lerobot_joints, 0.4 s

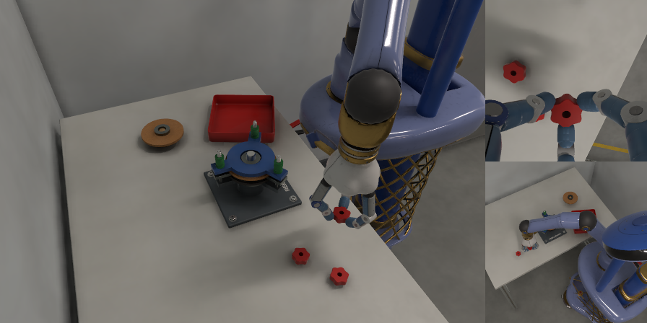R joints -54 31 0 90 0 60 -113, 356 402 96, 0 -1 -100, -97 22 0, 26, tips 0 -21 145, 18 10 145, -19 11 145. Torso joints 498. Camera 673 758 647, -25 -68 -69, -94 35 -1
{"j1.pos": -53.5, "j2.pos": 30.6, "j3.pos": 0.2, "j4.pos": 89.7, "j5.pos": -0.3, "j6.pos": 59.9, "j7.pos": -113.3, "grip.pos": 18, "thumb_x.pos": 0.0, "thumb_y.pos": -20.8, "thumb_z.pos": 145.4, "index_x.pos": 18.0, "index_y.pos": 10.4, "index_z.pos": 145.4, "middle_x.pos": -18.7, "middle_y.pos": 10.7, "middle_z.pos": 145.2, "t1.pos": 498.0}

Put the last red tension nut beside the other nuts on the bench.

{"j1.pos": -53.5, "j2.pos": 32.7, "j3.pos": 0.2, "j4.pos": 92.0, "j5.pos": 0.0, "j6.pos": 55.2, "j7.pos": -111.0, "grip.pos": 8, "thumb_x.pos": 0.0, "thumb_y.pos": -10.8, "thumb_z.pos": 141.4, "index_x.pos": 9.0, "index_y.pos": 5.4, "index_z.pos": 141.4, "middle_x.pos": -6.7, "middle_y.pos": 2.7, "middle_z.pos": 139.2, "t1.pos": 498.0}
